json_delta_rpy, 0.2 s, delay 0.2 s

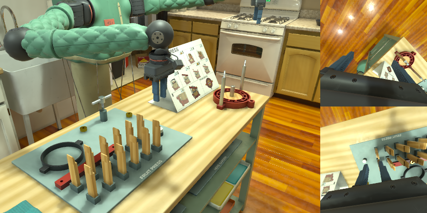R 859 -442 229, 0 0 -100, 6 -100 0, 29. L 809 491 363, 0 0 -100, 51 -86 0, 110. Base. Camera 1396 -1097 615, -57 69 -45, 77 63 0

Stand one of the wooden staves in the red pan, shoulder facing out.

{"right": {"position": {"x": 0.2, "y": -0.5, "z": -34.1}}, "left": {"position": {"x": 0.6, "y": 0.3, "z": -0.6}}}
